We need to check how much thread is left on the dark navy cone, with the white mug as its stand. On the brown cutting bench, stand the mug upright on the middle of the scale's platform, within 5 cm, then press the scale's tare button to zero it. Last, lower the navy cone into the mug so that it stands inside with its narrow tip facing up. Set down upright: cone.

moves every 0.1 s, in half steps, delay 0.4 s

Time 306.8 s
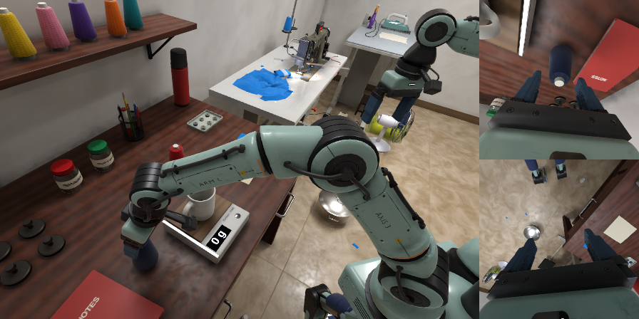C543 R604584393500600500403500476094e669538358 L451637323472596508473500404068e537553316

hold
L500502500
hold
hold
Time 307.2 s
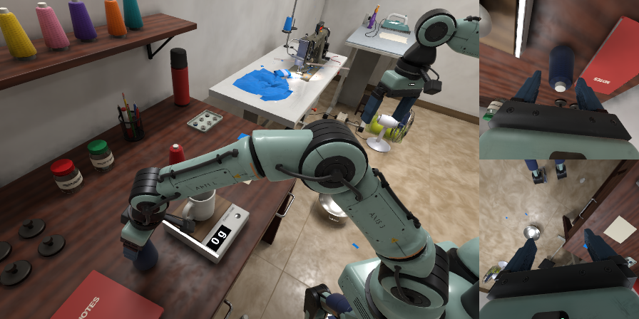C543 R604584393500600500403500476094e669538358 L450640324472596508473500404068e536555317

L500500498500500500494
L500500496
L498500496500500500494
hold
L500500500500500500494
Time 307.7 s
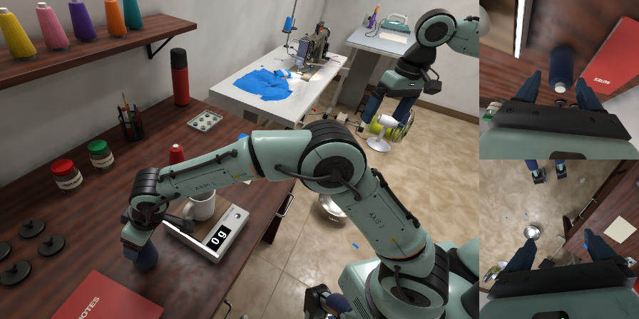C543 R604584393500600500403500476094e669538358 L450641324472596508473500404067e535555318

L500500500
L500500500500500500494
hold
L500500500500500500494
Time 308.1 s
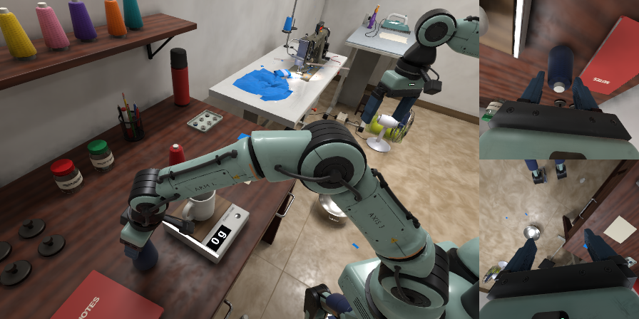C543 R604584393500600500403500476094e669538358 L450641323472596508473500404050e535555317

hold
hold
L500490500
L500480500
